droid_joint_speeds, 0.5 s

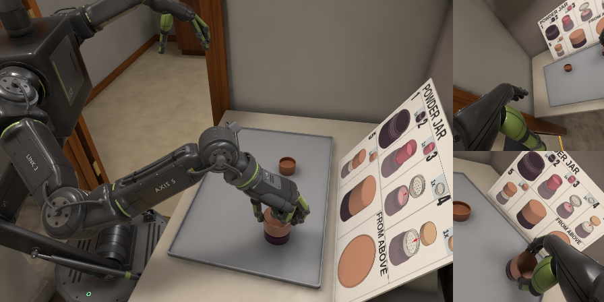R joints 51 52 -28 78 49 -76 15, 590 -450 65, 0 -1 -100, 99 -15 1, 51, tips 15 14 124, 24 80 125, 6 80 125, -9 40 58, -21 40 53. L joints 107 10 -69 101 73 -110 84, 424 -32 282, 0 0 -100, -100 0 0, 96, tips 15 12 123, 21 -106 124, 4 -106 125, -13 -107 122, -28 -104 102. Torso joints 355. Camera 484 -900 624, 2 77 -63, 99 -9 -7

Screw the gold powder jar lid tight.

[0.30, -0.44, -0.26, -0.25, -1.02, -0.91, 1.78, 0.62, 0.000, 0.000, 0.000, 0.000, 0.000, 0.000, 0.000, 0.000, 0.000, -0.001, 0.005, -0.004, -0.001, 0.002, -0.003, -0.01, 0.00, -0.01, 0.01, -0.01, 0.00, 0.01, 0.00, 0.000, 0.000, 0.000, 0.000, 0.000, 0.000, 0.000, 0.000, 0.000, 0.000, 0.000, 0.000, 0.000, 0.000, 0.000, 0.005]
